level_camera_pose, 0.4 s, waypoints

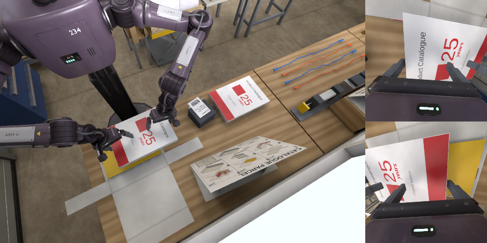R -287 766 233, 28 95 15, -85 32 -43, 110. L -109 762 323, -28 95 -14, -84 -32 -44, 110. Base. Camera 908, 0 91 41, 100 -1 0
R428692308528595515415532457110 L473691331472595486416468456110 B500500500

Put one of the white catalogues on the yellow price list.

R431690310533593517417537458110 L470689329467593483417463458110 B496433499
